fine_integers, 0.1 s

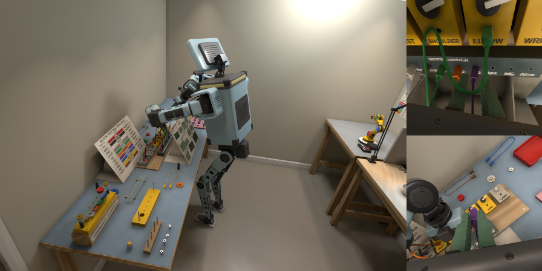R 410 63 282, 67 5 -74, -9 -99 -14, 11. L 399 168 88, -53 -3 -85, 7 -100 0, 21. Base. Camera -579 1449 995, 39 -78 -49, -87 -49 8
41028,6317,28247,-28326,2010,-10831,1100,39890,16784,8763,30014,1005,-8670,2098,0,0,0

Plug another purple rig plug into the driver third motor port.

41877,6188,27365,-28571,2948,-9891,0,42028,16917,12218,30068,1022,-8653,2098,3,-3,-2
